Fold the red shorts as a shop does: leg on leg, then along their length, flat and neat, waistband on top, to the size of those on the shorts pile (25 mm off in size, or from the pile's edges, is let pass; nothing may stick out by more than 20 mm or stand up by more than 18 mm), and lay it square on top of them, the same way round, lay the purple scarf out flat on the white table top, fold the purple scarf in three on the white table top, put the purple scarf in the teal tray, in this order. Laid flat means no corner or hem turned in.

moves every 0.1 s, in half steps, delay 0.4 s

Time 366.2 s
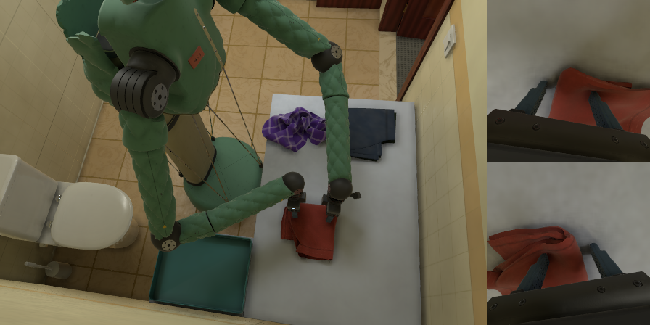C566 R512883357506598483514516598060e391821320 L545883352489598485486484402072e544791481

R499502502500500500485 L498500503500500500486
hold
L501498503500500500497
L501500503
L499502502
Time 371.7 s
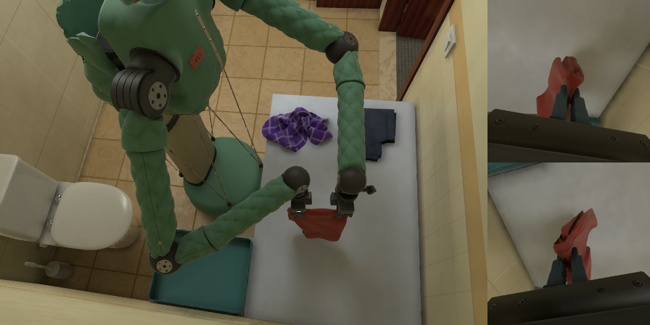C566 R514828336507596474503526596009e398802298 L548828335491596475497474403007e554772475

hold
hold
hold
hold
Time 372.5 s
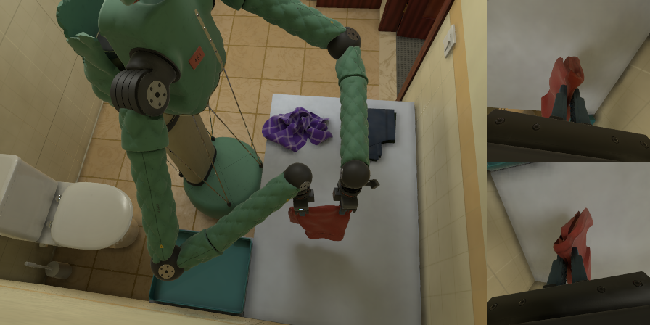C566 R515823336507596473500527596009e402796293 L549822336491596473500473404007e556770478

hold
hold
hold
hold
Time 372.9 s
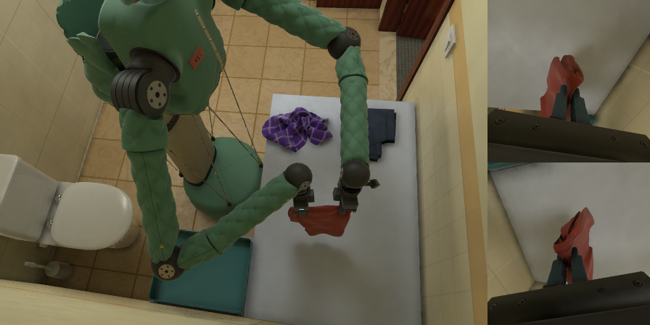C566 R515823336507596473500527596009e402796293 L549822336491596473500473404007e556770478

hold
hold
hold
hold
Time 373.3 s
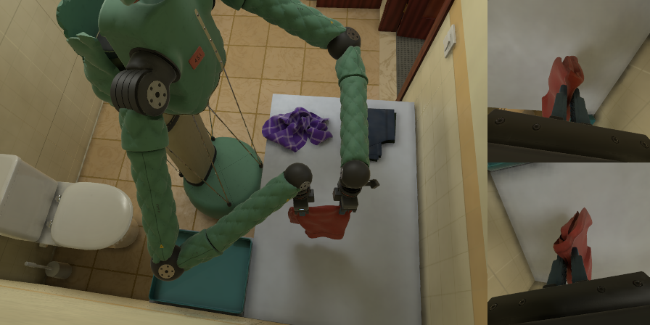C566 R515823336507596473500527596009e402796293 L549822336491596473500473404007e556770478

hold
hold
hold
hold
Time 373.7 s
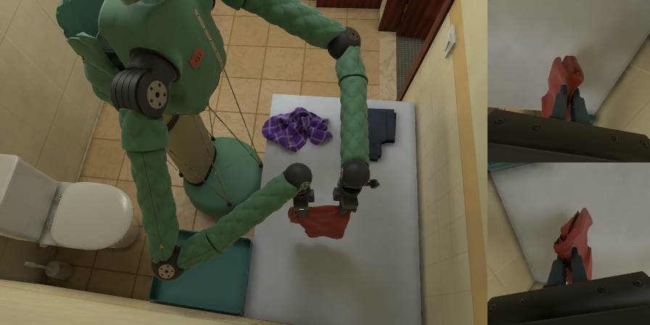C566 R515823336507596473500527596009e402796293 L549822336491596473500473404007e556770478

hold
hold
hold
hold
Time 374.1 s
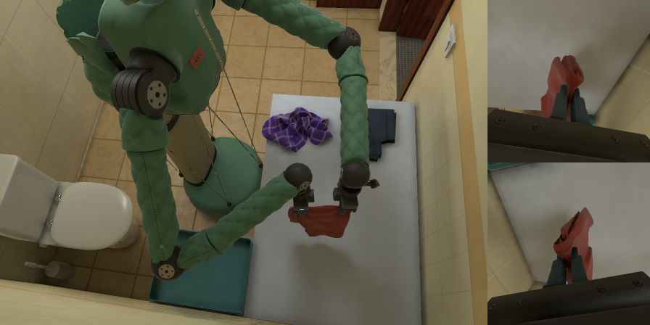C566 R515823336507596473500527596009e402796293 L549822336491596473500473404007e556770478

hold
hold
hold
hold
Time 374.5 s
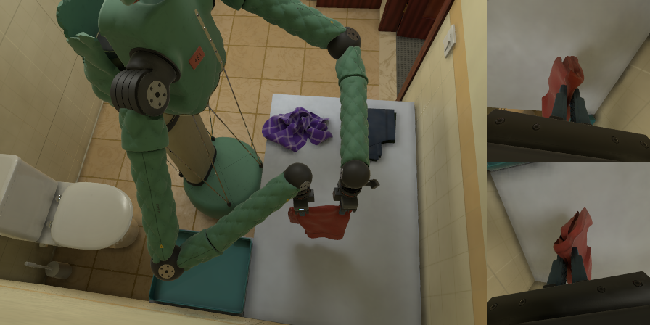C566 R515823336507596473500527596009e402796293 L549822336491596473500473404007e556770478

hold
hold
hold
R504494512498498499500 L505496515498496499500
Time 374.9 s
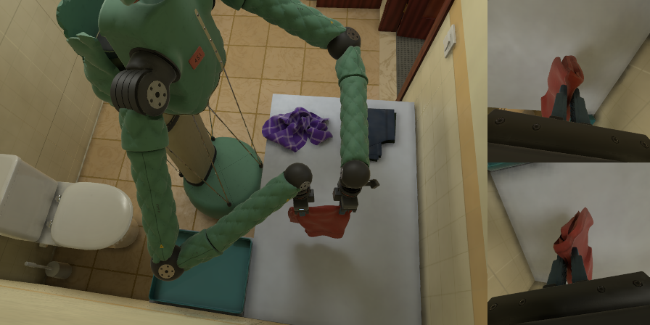C566 R515823336507596473500527596009e402796293 L549822336491596473500473404007e556770478

R512492522497494498500 L514494530497492498500
R522488536496488499500 L525492550496486499500e510502543
R527486546493484500500 L532490561493484500500
R535484552491482499500 L538488570493482500500
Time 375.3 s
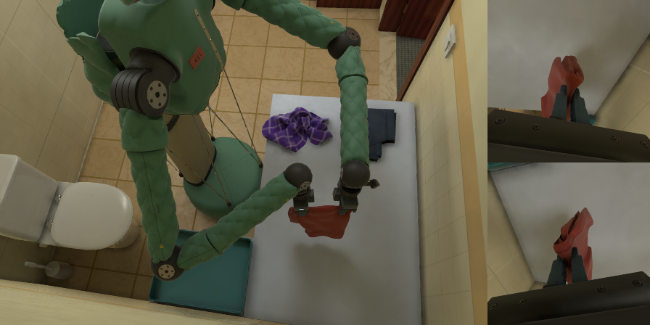C566 R515823336507596473500527596009e402796293 L549822337491596473500473404007e556770478

R540488552494480498500 L538488573494480498500
R542490549494480498500 L541488572492480497500
R542490546492480497500 L540490571492480497500
R543490547492480497500 L538490573494480498500
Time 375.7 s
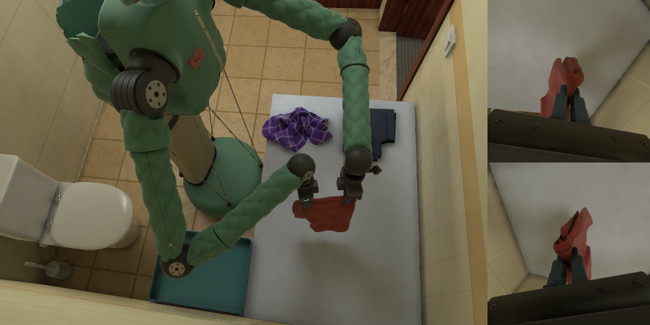C566 R521821343511595470491531595009e409798295 L555821347494595469509469405007e559770489

R543490547494480498500 L537490572494480498500
R545490548494480498500 L537492575492478497500
R548492548492480497500 L537492575492478497500
R548492551492478497500 L537492572492480497500
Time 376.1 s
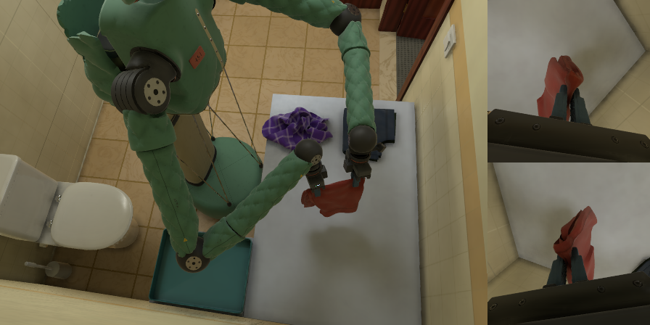C566 R530819353517593467478536591009e421800299 L563819362500593464523464409007e560772506

R545492551493478496500 L533490570493480496500
R547494552493480496500 L535492571493480496500
R548494551493480496500 L536492569493478496500
R550494552493478496500 L538494570493478496500e488496562
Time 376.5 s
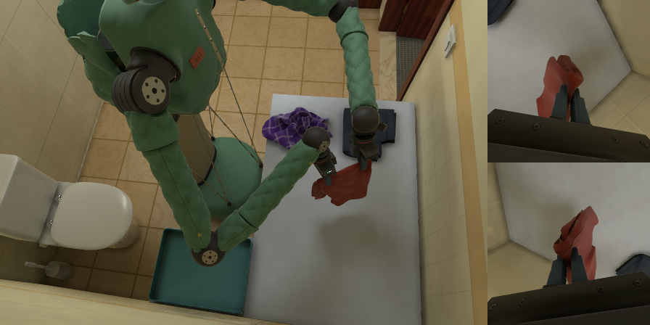C566 R541818363523591466466541585009e433801303 L572818377508591459536459416007e559773523

R552496548493478496500 L538496570493478496500
R553494547493478496500 L535494568493480496500
R553494547494478494500 L535496568493480496500
R553494547494478494500 L535496568493478496500
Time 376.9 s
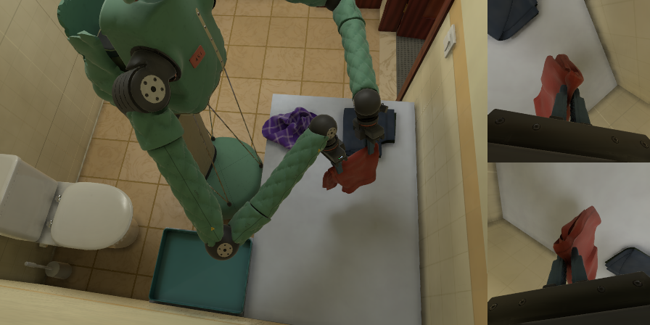C566 R551817374531589465454546576009e445801308 L580817391517589457547454424007e557773538

R550498544496478495500e548486522 L534498565496478495500
R553498547494478494500 L534498565494476494500
R554500545494478494500 L532498561494476494500
R555500543495476492500 L531500563495476492500
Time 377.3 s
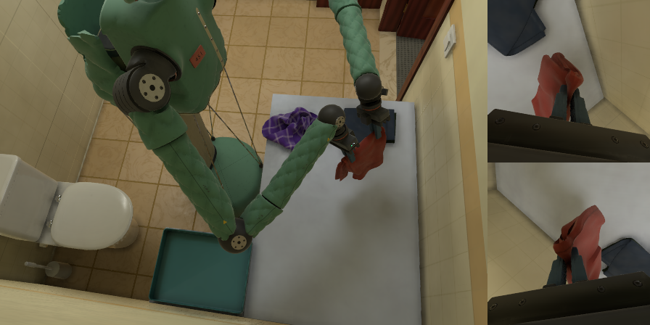C566 R563817384539586467444551566009e455800313 L588817406526586456556449435007e553772553

R554500542495476492500 L532500561495478492500
R554500542495476492500 L532502561495478492500
R555502543495476492500 L533502562495476492500
R556500542497476493500 L533504560495476492500
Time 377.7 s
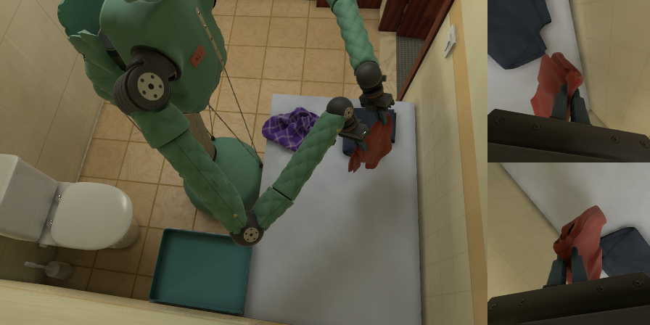C566 R575817394547583470436555554009e465798318 L596817420537583458564445447007e548772565

R558500540497476493500 L536504559495476492500
R559502541497476491500 L535506556495474492500
R561504542497476491500 L536502555497474491500
R561504542498474492500e539484525 L532504554498474492500
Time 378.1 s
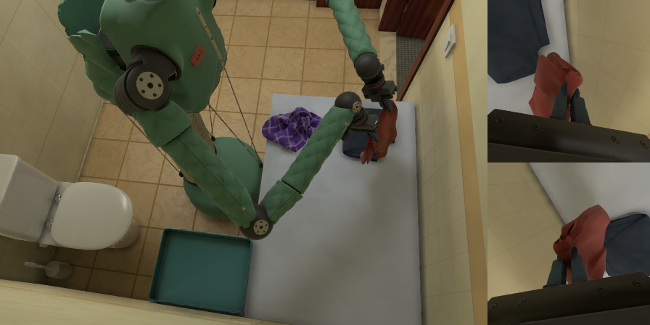C566 R588818403556579477431560540009e473796323 L604818434548579463569440461007e543773574

R561504542499474490500 L532504554498474492500
R560504539499476490500 L529504550499474490500e491506506
R555506536498476492500 L529504547499476490500
R543502526498480492500 L522504536498482492500
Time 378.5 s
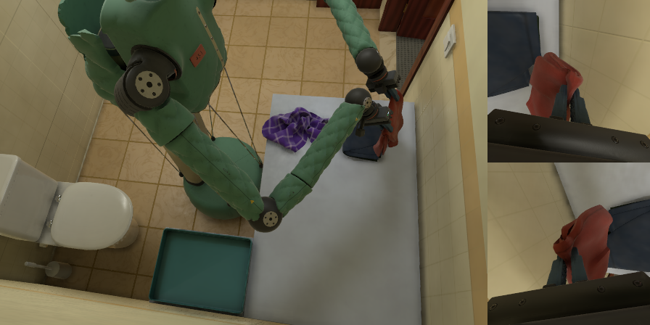C566 R602820413564576486428565525009e480793328 L612820446559575471572435476007e538774581

R528500516499486494500 L514502523499486494500
R511500505 L504500512
hold
hold
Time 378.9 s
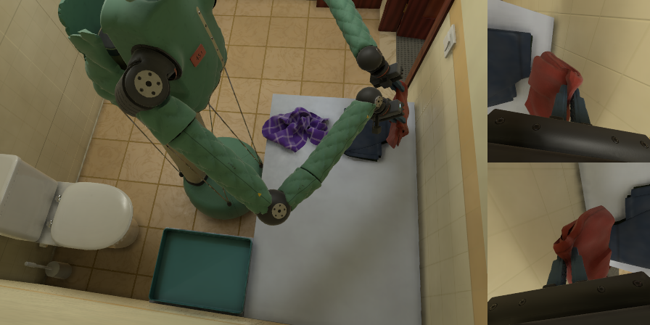C566 R615822422570572497429570511009e487790333 L619822457567571481571430489007e535775584

hold
hold
hold
hold
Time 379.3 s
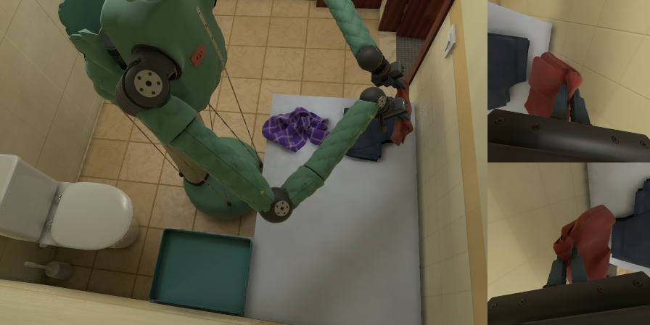C566 R618822424571570500430571508009e489789335 L621823459569570483570429493007e534775585

hold
hold
R497508493 L499504497
R497520493 L503516495
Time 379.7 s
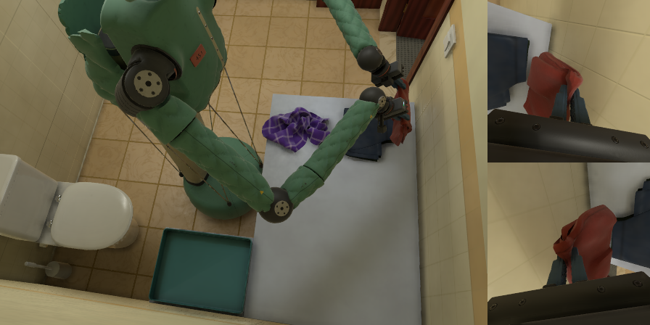C566 R618822424571570500430571508009e489789335 L621823459569570483570429493007e534775585

R499534494 L506530494
R499544497 L506540494
R498546499 L505544496
R497546501501500498500 L502546497
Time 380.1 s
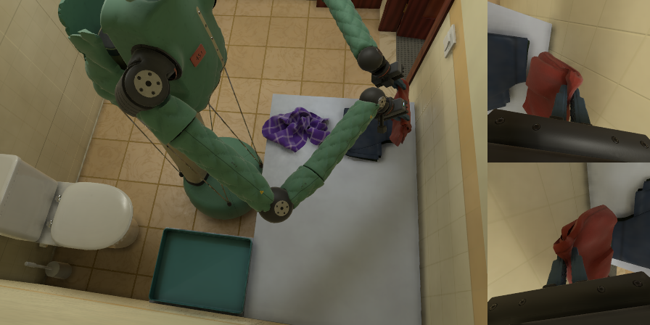C566 R618823424571570500430571508009e489789335 L621824459569570483570429493007e534776584

R496540502 L499540497
R496536499 L497534498
R488528500 L488528500
R476526501e492512505 L477526499
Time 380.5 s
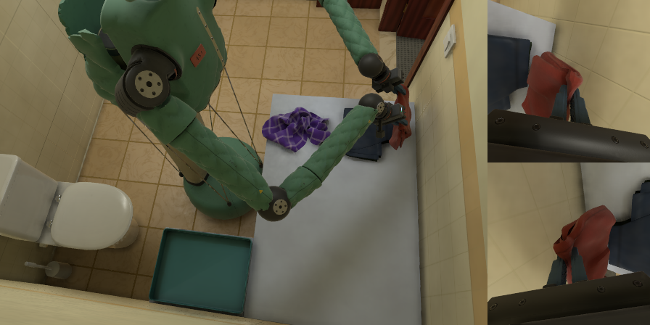C566 R619833424571570500430571508009e488793337 L623833458569570484570429492007e534779582

R462520504499502497500 L461522501499500497500
R451518506501500496500 L450520503e487512506
R445518507 L448522507499500497500
R447520504499500497500 L451522506501500496500
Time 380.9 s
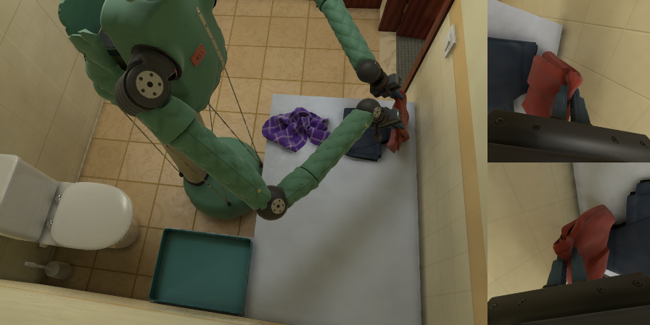C566 R618841425571570500430571508009e485796339 L622841458569570483570429492007e532783581

R455522504 L452524504
R455526507499500497500 L453524505499500497500
R459524504501500496500 L456522505499500497500
R459524504501500496500 L456524505501500496500
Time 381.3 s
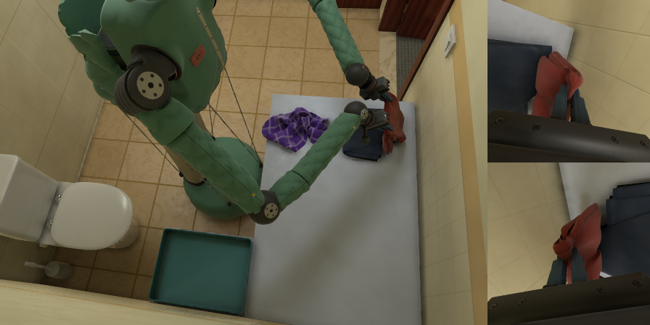C566 R608846426573569500431572508009e479801336 L612846459570569483569428493007e528785584

R458524502e479514499 L459522504
R457526503499500497500 L459524504499500497500
R459528504501500496500 L463524505499500497500
R461528505501500496500 L462528506501500496500
